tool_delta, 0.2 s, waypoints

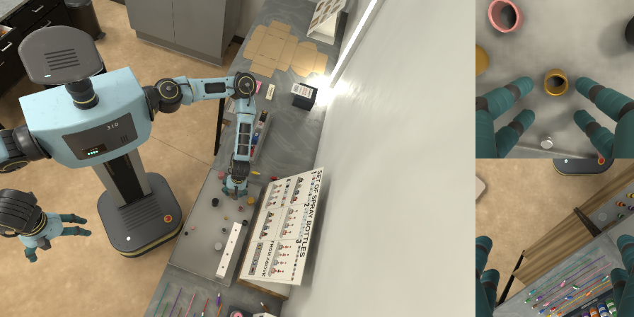R -369 799 189, 0 100 0, 85 0 52, 112, tips 19 -66 131, 19 66 131, -19 66 131, -19 -66 131. L 133 1173 514, 0 100 0, -100 0 9, 38, tips 19 26 132, 19 -27 131, -19 -28 132, -19 27 131. Base. Camera 1198, 11 86 50, 99 -13 0

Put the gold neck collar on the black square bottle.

R500500500500500500500 L500500502500500500481t500492500i500509500m500509500r500491500 B500500500
